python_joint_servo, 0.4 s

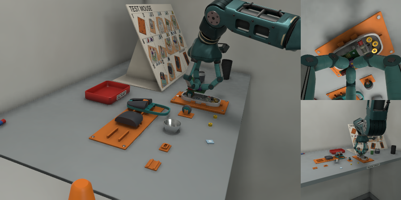R joints 59 7 92 -27 -68 -136, 239 -361 46, 0 0 -100, 17 98 0, 11, tips 0 -13 136, 12 7 137, -12 7 137. Torso joints 813. Base. Camera 633 317 307, -31 -87 -38, -95 30 8
arm.servo_j([1.038, 0.115, 1.604, -0.468, -1.190, -2.378])
arm.gripper.move(0.011)
arm.move_thumb(0.000, -0.013, 0.136)
arm.move_index(0.012, 0.007, 0.137)
arm.move_middle(-0.012, 0.007, 0.137)
torso.move(0.813)
base.move(0.000, 0.000, 0.000)

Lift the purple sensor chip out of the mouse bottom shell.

arm.servo_j([1.055, 0.116, 1.622, -0.457, -1.199, -2.403])
arm.gripper.move(0.000)
arm.move_thumb(0.000, -0.011, 0.135)
arm.move_index(0.007, 0.004, 0.134)
arm.move_middle(-0.008, 0.004, 0.133)
